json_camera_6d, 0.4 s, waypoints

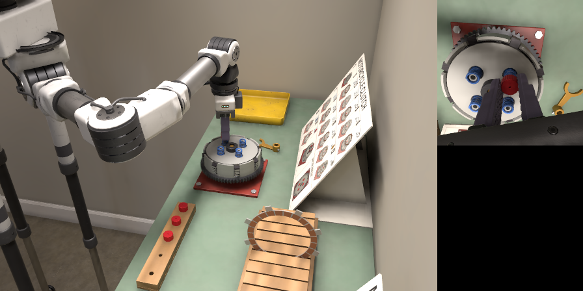R 18 -34 1129, 3 85 53, -4 -53 85, 20. Base. Camera 685, -3 -85 -53
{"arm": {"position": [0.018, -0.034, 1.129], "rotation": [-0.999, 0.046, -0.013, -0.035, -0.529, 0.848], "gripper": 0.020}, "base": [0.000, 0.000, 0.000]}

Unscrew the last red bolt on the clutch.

{"arm": {"position": [0.017, -0.034, 1.130], "rotation": [-0.781, 0.351, -0.516, -0.623, -0.399, 0.673], "gripper": 0.034}, "base": [0.000, 0.000, 0.000]}
